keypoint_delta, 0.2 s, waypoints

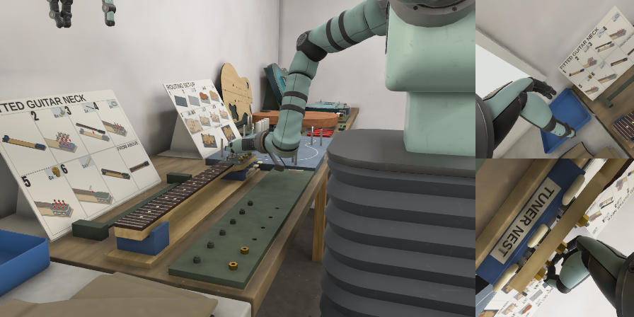R -8 260 1213, -26 19 95, -96 -1 -27, 1, tips 15 28 90, 15 47 92, 6 37 55. L -227 -61 631, 0 100 0, 94 0 -34, 70, tips 12 2 105, 18 -80 105, 3 -81 105. Base. Camera 329, 0 24 97, 100 0 0

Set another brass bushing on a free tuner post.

R500500500496500499504500501t500499500i500501500m500500500 L500500500t500500500i500500500m500500500 B500500500
